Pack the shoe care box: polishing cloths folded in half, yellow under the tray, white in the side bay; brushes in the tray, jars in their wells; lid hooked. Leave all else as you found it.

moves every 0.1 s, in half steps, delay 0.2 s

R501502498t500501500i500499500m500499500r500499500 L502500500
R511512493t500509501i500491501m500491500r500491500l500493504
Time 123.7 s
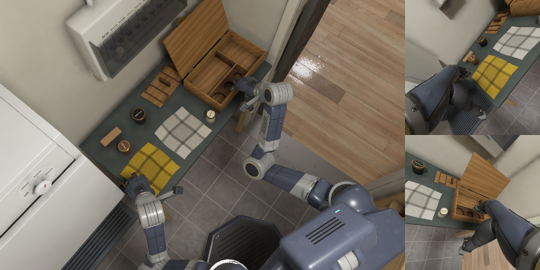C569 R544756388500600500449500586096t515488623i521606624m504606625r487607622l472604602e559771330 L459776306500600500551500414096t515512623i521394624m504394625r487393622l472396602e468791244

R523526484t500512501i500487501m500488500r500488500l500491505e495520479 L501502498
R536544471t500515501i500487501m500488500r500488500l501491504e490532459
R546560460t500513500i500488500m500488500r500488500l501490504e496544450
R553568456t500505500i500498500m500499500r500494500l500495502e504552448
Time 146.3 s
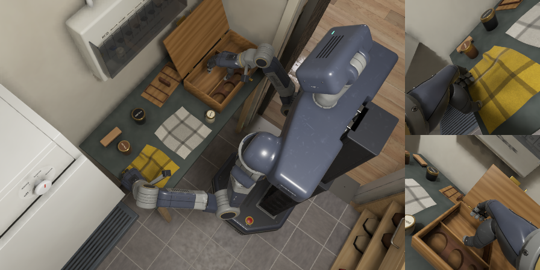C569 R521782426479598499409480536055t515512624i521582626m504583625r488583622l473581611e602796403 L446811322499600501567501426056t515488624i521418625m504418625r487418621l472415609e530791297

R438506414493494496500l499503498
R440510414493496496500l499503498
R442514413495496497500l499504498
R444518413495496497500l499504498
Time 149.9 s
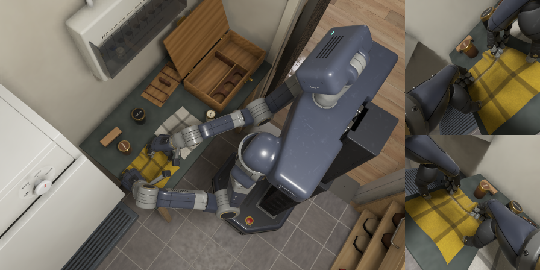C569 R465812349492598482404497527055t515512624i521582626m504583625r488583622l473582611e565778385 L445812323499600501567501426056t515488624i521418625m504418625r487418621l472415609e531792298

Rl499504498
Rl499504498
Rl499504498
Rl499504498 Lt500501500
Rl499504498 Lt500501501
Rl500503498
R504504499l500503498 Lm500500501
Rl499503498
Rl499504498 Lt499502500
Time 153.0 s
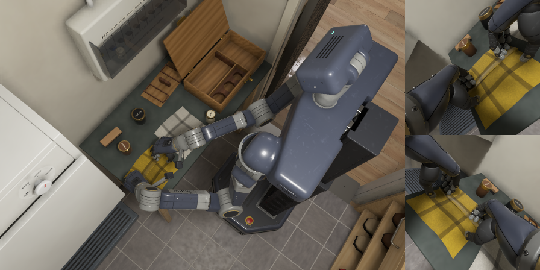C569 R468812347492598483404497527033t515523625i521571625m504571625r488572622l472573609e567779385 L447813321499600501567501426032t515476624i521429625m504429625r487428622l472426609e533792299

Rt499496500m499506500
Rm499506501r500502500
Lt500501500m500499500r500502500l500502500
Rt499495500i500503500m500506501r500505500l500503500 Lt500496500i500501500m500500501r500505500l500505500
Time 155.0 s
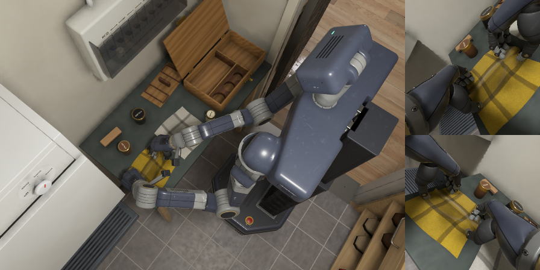C569 R465812349492598483404497527027t515529623i521569624m504574625r488572622l472571609e565778385 L445813323499600501567501426059t515490624i521416625m504416625r487416622l472414610e531792298

hold
R504502499m500499500l500498500 L502500500
R506492499t500499500r500498499 L504490499
R505480497r500498499 L504478499
R500474500t500499500 L504474499t500499500
R497476503t500489501i500510500m500506501r500512500l500513500 L502478500t500499500
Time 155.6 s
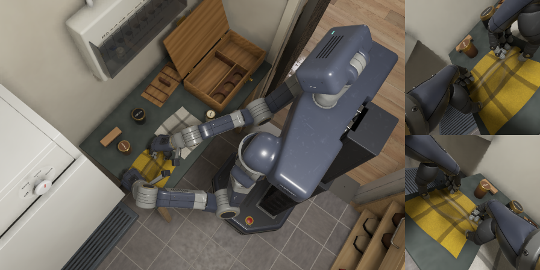C569 R465812349492598483404497527030t515526624i521569625m504573625r488568622l472568609e565778385 L445812323500600501567501426060t515491624i521416625m504417625r487416622l472414610e530791298

Rt500484501i500515500m500511501r500517500l500515500 L502488501m500499500
R500496502r500513500l501512500
R502500501r500506500l501506499
Rl500504500
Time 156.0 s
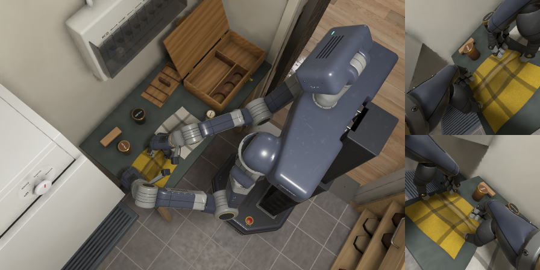C569 R465807349492598482404497527052t515514625i521581625m504581626r488581622l472581610e564777385 L445807322499600501567501426059t515491624i521416625m504416625r487416622l472414610e529791296

hold
Rt500502500i500499500m500499500r500499500l499500500 Lt500499500i500501500m500501500r500501500
R500502502t500510500i500491500m500490500r500491500l500490500 L504502499t500490500i500509500m500509500r500509500l500508500
R499506502t500512500i500488500m500488500r500488500l500489500 L506504499t500488500i500512500m500512500r500512500l500511500
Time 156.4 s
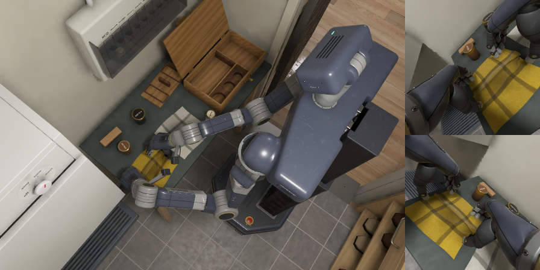C569 R465807349492598482404497527058t515510625i521584625m504584626r488584622l472586610e564777385 L445807323499600501567501426059t515490624i521416625m504416625r487416622l472414610e529791296

R497508503t500511500i500488500m500489500r500489500l500490499 L508508498t500489500i500512500m500512500r500512500l500510499
R497512503t500505499i500497500m500498499 L510512498t500497500i500502500m500501500r500506500
R499514502t501519495i500490498m500494498r500497500l500497500 L508514498t501483496i500509498m500504499r500504500l500504500
R500514502t500504499i500497500m500498500 L504514499t500497500i500503500m500503500
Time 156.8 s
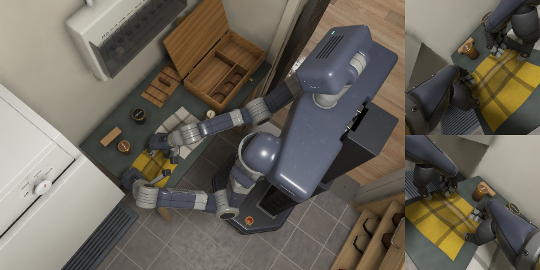C569 R464809349492598482404497527033t515523625i521571625m504571625r488571622l472573609e563777385 L446809322499600501567501426035t515478624i521429625m504428625r487429622l472426609e530791297

R502514501t501513497i500492498m500495499 L502514501t500499500i500501500m500501500
R504516501t499492502i500503501m500501501 L502514501t501488497i500507499m500504499
R502512500i500504501 L504512499t500502500i500499500m500499500
R502508500 L504508499t500494499i500504499m500503500
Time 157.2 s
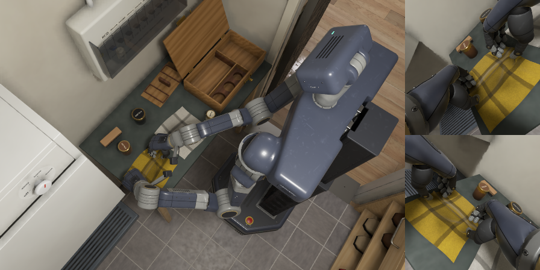C569 R464812350492598482404497527017t516533622i521564624m504567624r488570622l472572609e564777385 L447812322499600501567501426023t515470623i521434625m504431625r487431622l472429609e532792298

R502504500500500500500 L502504500t499509502i500496501m500500501
Li500497501
hold
Lt500503501
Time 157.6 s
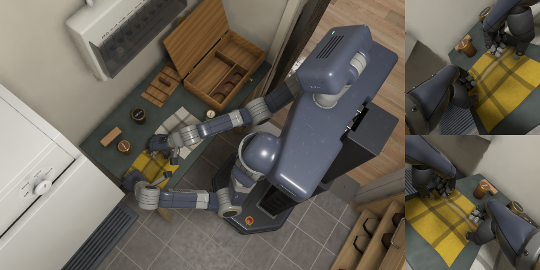C569 R464812350492598482404497527029t515525624i521569625m504569625r488570622l472572609e564777385 L447813322499600501567501426024t515472624i521433625m504432625r487431622l472429609e532792299

Rt500501500i500499500r500499500l500499500 Li500500501r500501500l500501500
Rt500505500i500495500m500496500r500495500l500495500 Lt500496500i500505500m500505500r500505500l500505500
Lt500496500i500506500
Rt500504500i500494500m500495500r500495500l500495500 Lt500496500i500507499m500505500r500505500l501506500
Rt500504500i500494500m500495500r500495500l500494500 Lt500496500i500507499m500505500r500505500l501506500
Ri500494500m500495500r500495500l500494500 Lt500496500i500507499m500505500r500505500l500506500
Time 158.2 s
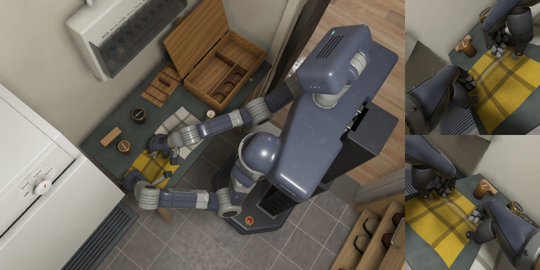C569 R464812350492598483404497527023t515528624i521565626m504567625r488566622l472568609e564777385 L447813322499600501567501426021t515471624i521435626m504436625r487435622l472433609e532792299

Rt500503500i500494500m500494500r500495500l501494500 Lt500496500i500505500m500505500r500505500l500505500
Rt500504500i500494499m500494499r500495500l501494500 Lt500495500i500504500m500505500r500506500l500506500
Rt500504500i500494500m500493499r500495500l500494500 Lt500494500i500504500m500505500r500506500l500506500
Rt500504500i500495500m500494499r500494500l500494500 Lt500493499i500505500m500505500r500506500l500506500
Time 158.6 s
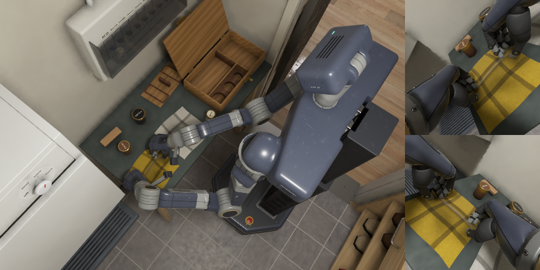C569 R464812350492598483404497527012t515533624i521557626m504564626r488559622l472560609e564777385 L447813322499600501567501426011t515468625i521443625m504442625r487442622l472441609e532792299

Rt500504500i500495500m500494500r500494500l500494500 Lt500497499i500505500m500505500r500506500l500506500
Rt500504500i500494499m500494500r500494499l500494500 Li500505499m500505499r500506500l500505500
Rt500504500m500494500r500493499 Li500506499m500506500
Rt500506500m500498499 Lt501488497i499506498m500503499
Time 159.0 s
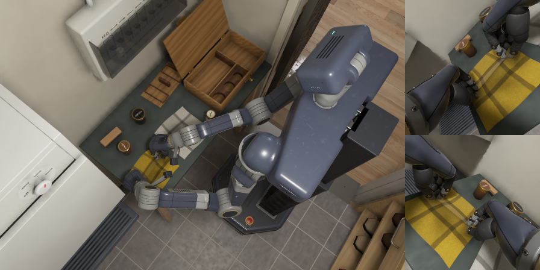C569 R464812350492598483404497527002t515537624i521551626m504558626r488553622l472552610e564777385 L447813322499600501567501426002t515465625i521448626m504448626r487450622l472448610e532792299

Rt500507500 Lt503472489i498513494m501506496
Ri499498499m500497498 Lt505459478i497521489m501510493
Rt502515494i499491497m500493498 Lt507459477i499523488m501511494
Rt504530485i498482492m500489496 Lt507461477
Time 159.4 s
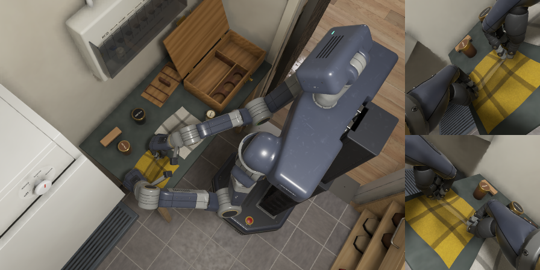C569 R464812350492598482404497527000t515539626i522551626m504557626r487548621l472549610e564777385 L447813322499600501567501426000t514463624i520450625m504451625r487453622l472451610e532792299

Rt506541474i496473487m501487494 Lt507463478i497523488
Rt507540475i497473486
Lt507463478i497523488m501512493
hold
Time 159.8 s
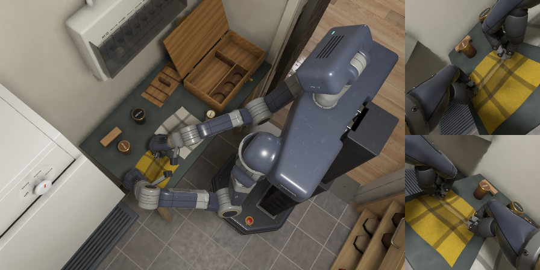C569 R464812349492598482404497527000t514544624i520552626m504553625r488547621l472549610e564777385 L447812322499600501567501426000t514458623i521451625m504451625r487453622l472451610e532792299

R502502501 L501502498
R502496501 L501496498m499513493
R502490501 L501490498
R500484502 L500486500
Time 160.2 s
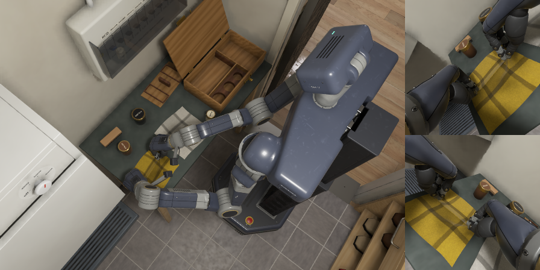C569 R464812349492598482404497527000t514544624i522551626m505553625r488547621l472549610e564777385 L447812322499600501567501426000t514457623i522451625m506450626r487453622l472451610e532792299

R502484501 L502484500
R502486501 L502484500
R502490500 L502488500
R502494500 Li497522488
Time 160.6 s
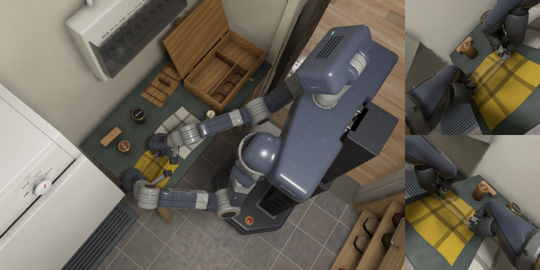C569 R464809349492598482404497527000t514545623i522551626m505553625r488547621l472549610e563776385 L447809322499600501567501426000t513454622i521453625m504450626r487453622l472451610e531792298

hold
hold
hold
R502494501 L502494500
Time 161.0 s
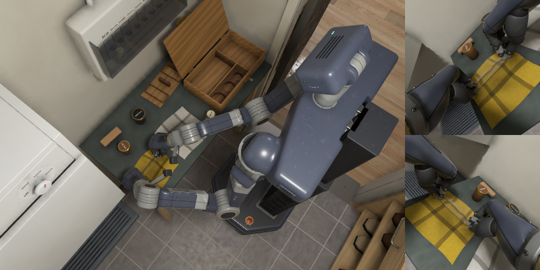C569 R464808349492598482404497527000t514545623i522551626m505553625r488547621l472549610e563776385 L447808322499600501567501426000t512454622i521454624m504450626r487453622l472451610e530791297

R505484503500500502500 L504484499502500501500e498496490
R507476502501500504500 L504476501503500503500e500496490
R508472500501500506500 L507472502503500505500
R508468500501500506500 L507468502505500505500
R509468502501500506500 L507468502505500503500
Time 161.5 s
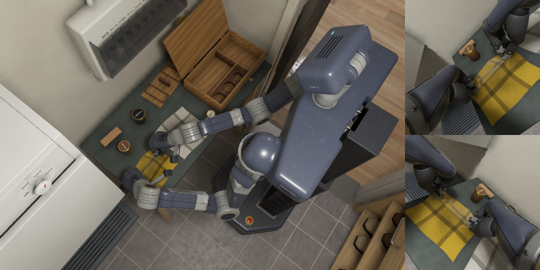C569 R464805349491598483404496527000t514545623i522551626m505553625r488547621l472549610e563776385 L447805322498600502567503426000t512454622i521454624m504450626r487453622l472451610e530791296

R509468502501500506500 L507468502503500503500
R511470502503500503500 L505468503503500505500
R508468500503500503500 L504468501505500505500
R508468500501500506500 L506470501505500503500
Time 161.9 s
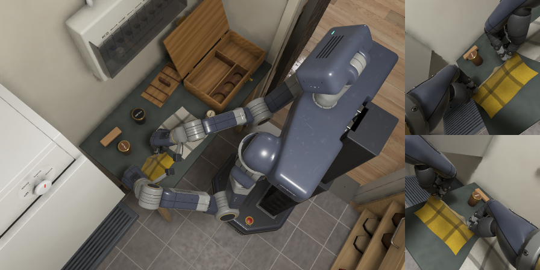C569 R466797350486598484404491527000t514545623i522551626m505553625r488547621l472549610e564777385 L448797323495600505567507426000t512454622i521454624m504450626r487453622l472451610e529790295

R508470500501500506500 L506472501505500503500
R509474502501500504500 L505474503505500505500
R507478502 L504480501
R504486501500500502500 L504486501
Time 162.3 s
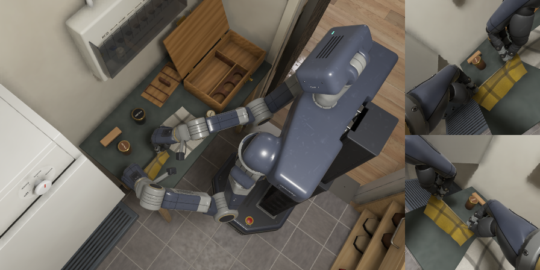C569 R467790350483597485405487527000t514545623i522551626m505553625r488547621l472549610e564777385 L449790323492599509567512426000t512454622i521454624m504450626r487453622l472451610e528789294

L504492501
hold
hold
hold
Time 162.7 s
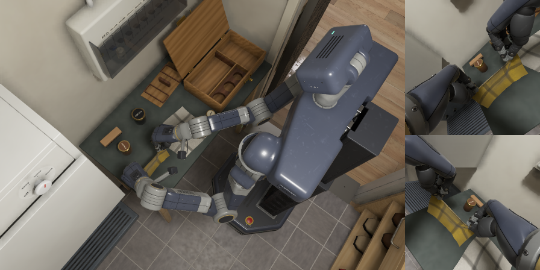C569 R467787350482597486405486527000t514545623i522551626m505553625r488547621l472549610e564777385 L449787323491599510566513426000t512454622i521454624m504450626r487453622l472451610e527789293

hold
R504500501
hold
L502500500500500502500
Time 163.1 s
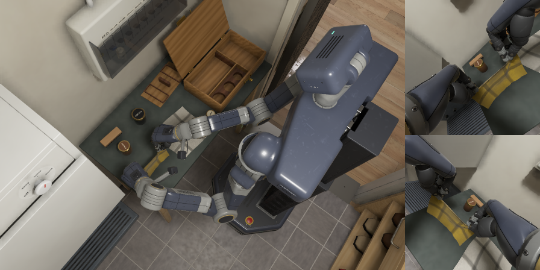C569 R467787350482597485405486527000t514545623i522551626m505553625r488547621l472549610e564777385 L449787323491599510566513427000t512454622i521454624m504450626r487453622l472451610e527789293

hold
hold
hold
hold
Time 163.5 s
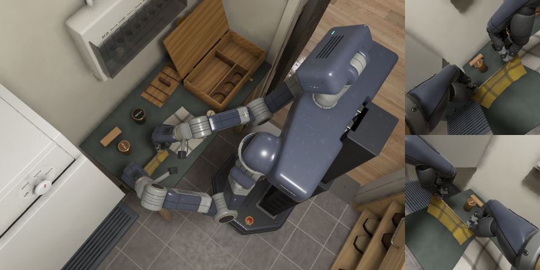C569 R467787350482597485405486527000t514545623i522551626m505553625r488547621l472549610e564777385 L449787323491599510566514427000t512454622i521454624m504450626r487453622l472451610e527789294

hold
hold
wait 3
R510490514502500501500 L508490515502502501500
R520476530503500505500 L516478531505504503500
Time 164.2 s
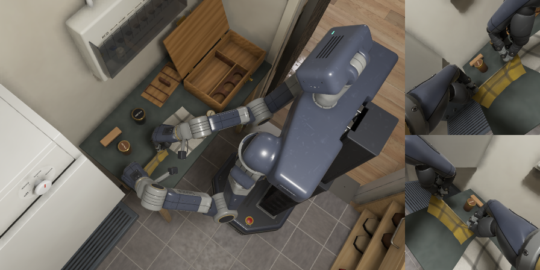C569 R467787350482597485405486527000t514545623i522551626m505553625r488547621l472549610e564777385 L449787323491599510566514427000t512454622i521454624m504450626r487453622l472451610e527789294

R530466546504498507500 L524466548505506505500
R534460558506498509500 L529460559506506507500
R535460561508498508500 L530460565508508506500e495500503
R536464563508498508500 L532464566508508506500e495500503
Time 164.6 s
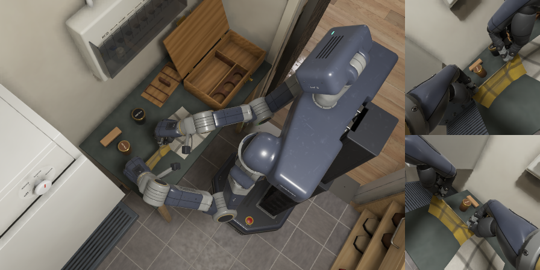C569 R471782356479597487405483526000t514545623i522551626m505553625r488547621l472549610e566779387 L452783329489599513564517425000t512454622i521454624m504450626r487453622l472451610e527789294

R534470566506498507500 L531468569508508506500e494502510
R535474568506498507500 L531474571508508506500e493502512
R533476570507498504500 L530478575507508504500
R531478571507498502500 L530478575505508503500
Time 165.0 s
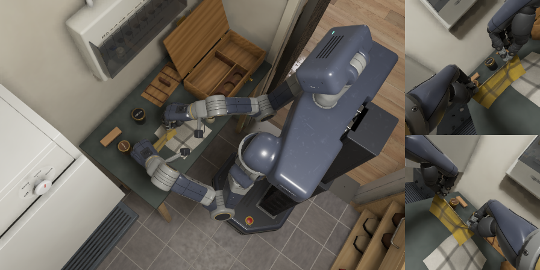C569 R478774369473596492406475524000t514545623i522551626m505553625r488547621l472549610e570783392 L458775344485597519559524423000t512454622i521454624m504450626r487453622l472451610e525789296

R528480574505498505500 L528480575505510503500
R526482576505498505500 L528482575505510503500
R529484577505500503500 L528482575505508503500
R529486579505500503500 L529484577505508503500
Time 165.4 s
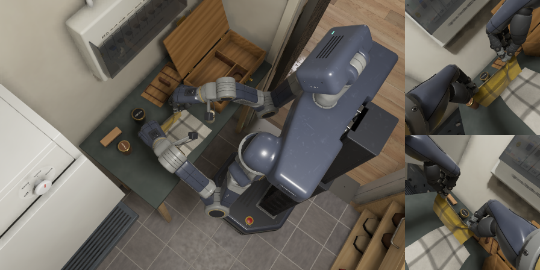C569 R484769385469595496407471521000t514545623i522551626m505553625r488547621l472549610e574787398 L464770360484596524553529420000t512454622i521454624m504450626r487453622l472451610e521789299

R531490579507498502500 L530490575505508503500
R533494576507498502500 L534494574505510503500
R534498574505500503500 L536496572505508503500e478492518
R536500574504500501500 L538500571502506501500e476492520
